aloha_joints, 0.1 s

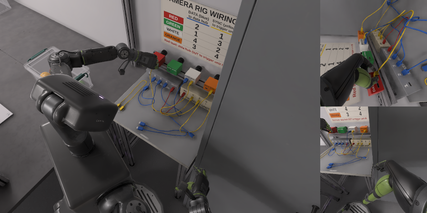R joints 56 81 -93 137 -144 20 -99, 312 -144 135, -14 61 -78, 98 22 -1, 96, tips 15 -12 123, 21 106 124, 4 106 125, -13 107 122, -28 104 102. L joints 13 79 -21 97 91 -31 -74, 522 459 178, 61 33 -72, -47 88 0, 7, tips 13 -32 124, 16 -62 126, 6 -45 63, -10 -43 57, -22 -41 52. Torso joints 473. Base. Camera 61 -356 1085, 30 50 -81, 85 -53 -1
[0.231, 1.372, -0.366, 1.695, 1.594, -0.533, -1.297, 0.07, 0.013, -0.032, 0.124, 0.016, -0.062, 0.126, 0.006, -0.045, 0.063, -0.010, -0.043, 0.057, -0.022, -0.041, 0.052, 0.979, 1.415, -1.630, 2.395, -2.520, 0.355, -1.736, 1.00, 0.015, -0.012, 0.123, 0.021, 0.106, 0.124, 0.004, 0.106, 0.125, -0.013, 0.107, 0.122, -0.028, 0.104, 0.102, 0.473, 0.000, 0.000, 0.000]

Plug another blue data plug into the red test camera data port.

[0.230, 1.372, -0.366, 1.696, 1.594, -0.533, -1.296, 0.11, 0.014, -0.029, 0.124, 0.015, -0.064, 0.126, 0.006, -0.044, 0.070, -0.010, -0.042, 0.061, -0.021, -0.039, 0.058, 0.979, 1.415, -1.630, 2.395, -2.520, 0.355, -1.736, 1.00, 0.015, -0.012, 0.123, 0.021, 0.106, 0.124, 0.004, 0.106, 0.125, -0.013, 0.107, 0.122, -0.028, 0.104, 0.102, 0.473, 0.000, 0.000, 0.000]
